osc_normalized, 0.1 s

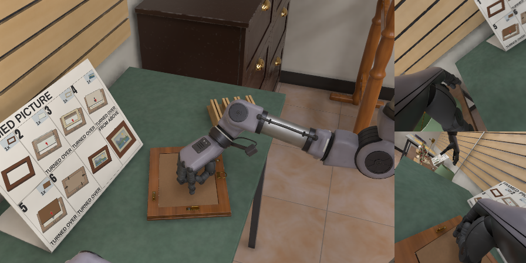R 507 -75 901, 17 20 -97, 61 75 26, 0, tips 21 44 80, 20 47 125, 5 43 74, -11 40 66, -27 38 60. L 593 425 989, 0 0 -100, -100 0 0, 96, tips 15 12 123, 26 -105 124, 5 -106 125, -16 -106 122, -40 -102 103. Camera 247 604 1667, 26 -74 -62, -94 -33 -1

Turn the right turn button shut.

[-0.005, 0.005, 0.000, 0.009, -0.004, 0.007, 1.00, 0.000, 0.000, 0.000, 0.000, 0.000, 0.000, 0.000, 0.000, 0.000, 0.000, 0.000, 0.000, 0.000, 0.000, 0.000, 0.000, 0.000, 0.000, 0.000, 0.000, 0.000, -1.00, 0.000, 0.000, 0.000, 0.000, 0.000, 0.000, 0.000, 0.000, 0.000, 0.000, 0.000, 0.000, 0.000, 0.000, 0.000]
